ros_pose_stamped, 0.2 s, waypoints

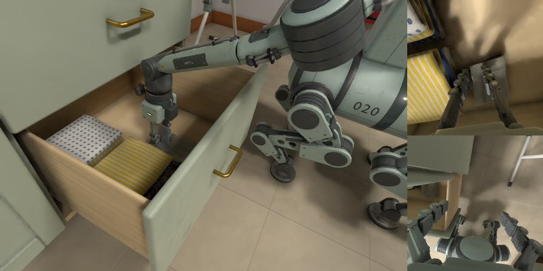R 551 73 345, 0 0 -100, 0 -100 0, 116. L 532 399 43, 0 0 -100, -1 -100 0, 30. Camera 236 795 545, 28 -67 -68, -88 -47 10
right_pose: {position: {x: 0.5508, y: 0.0729, z: 0.3447}, orientation: {x: 1.000, y: 0.000, z: 0.000, w: 0.000}}
right_gripper: {position: 0.1160}
left_pose: {position: {x: 0.5324, y: 0.3994, z: 0.0430}, orientation: {x: -1.000, y: 0.007, z: 0.001, w: 0.002}}
left_gripper: {position: 0.0305}

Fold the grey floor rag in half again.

right_pose: {position: {x: 0.5506, y: 0.0730, z: 0.3447}, orientation: {x: 1.000, y: 0.000, z: 0.000, w: 0.000}}
left_pose: {position: {x: 0.5324, y: 0.3975, z: 0.0378}, orientation: {x: -1.000, y: 0.006, z: -0.001, w: 0.001}}
left_gripper: {position: 0.0225}
